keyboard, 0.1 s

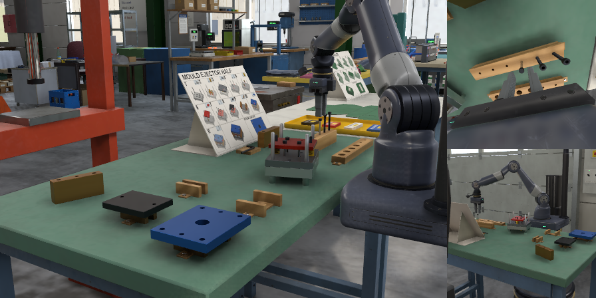R 331 279 1679, 0 100 0, 52 0 85, 28. Base. Camera 1252, 0 23 97, 100 1 0

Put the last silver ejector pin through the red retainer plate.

> f3
